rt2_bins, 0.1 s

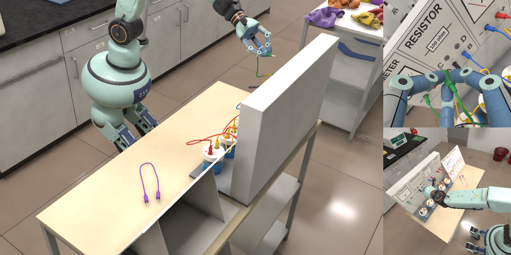R 629 -64 335, 83 -33 -44, -51 -13 -85, 9, tips 0 -11 144, 11 5 145, -11 7 145. Base. Camera 994 -1332 984, -36 70 -61, 88 48 2

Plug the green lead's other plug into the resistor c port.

0 138 124 118 124 132 129 254 128 126 129 128 128 128 128 128 128 128 128 128
